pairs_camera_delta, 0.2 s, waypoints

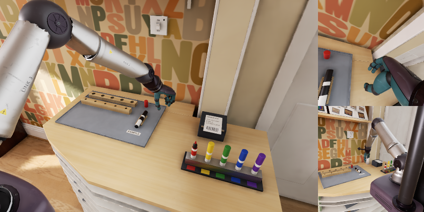R 22 -4 885, 0 81 58, 76 -38 52, 40, tips 15 19 125, 24 74 125, 6 74 125, -10 40 66, -21 40 59. Base. Camera 643, 0 -80 -59

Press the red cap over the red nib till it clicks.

position x=-36 y=-22 z=+49 rotation rx=+0.5 ry=-4.1 rz=-2.9 grip=+1 thumb thumb_x=+0 thumb_y=+0 thumb_z=+0 index index_x=+0 index_y=+1 index_z=+0 middle middle_x=+0 middle_y=+0 middle_z=+0 ring ring_x=+0 ring_y=+0 ring_z=+0 little little_x=+0 little_y=+0 little_z=-1 | base forward=+0 left=+0 turn_left=+0.0
